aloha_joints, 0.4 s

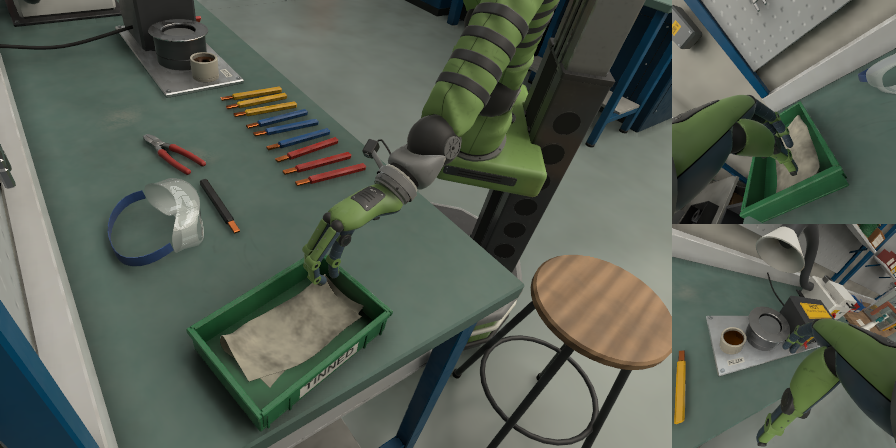R joints -48 37 -24 79 -28 45 42, 681 34 216, 0 0 -100, 100 0 0, 118, tips 15 -28 141, 23 110 144, 6 110 144. L joints 70 3 0 117 -36 -18 20, 313 814 75, 20 29 -94, -54 -76 -35, 22, tips 15 -23 147, 23 -60 144, 6 -60 143. Torso joints 398. Camera 251 1271 599, 9 -73 -68, -97 -20 9
[1.228, 0.051, 0.001, 2.043, -0.625, -0.309, 0.345, 0.19, 0.015, -0.023, 0.147, 0.023, -0.060, 0.144, 0.006, -0.060, 0.143, -0.846, 0.639, -0.414, 1.384, -0.491, 0.793, 0.724, 1.00, 0.015, -0.028, 0.141, 0.023, 0.110, 0.144, 0.006, 0.110, 0.144, 0.398]

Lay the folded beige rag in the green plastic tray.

[1.252, 0.013, 0.042, 2.002, -1.045, -0.180, 0.761, 0.20, 0.015, -0.022, 0.147, 0.023, -0.059, 0.144, 0.006, -0.061, 0.143, -0.846, 0.639, -0.414, 1.384, -0.491, 0.793, 0.725, 1.00, 0.015, -0.028, 0.141, 0.023, 0.110, 0.144, 0.006, 0.110, 0.144, 0.398]
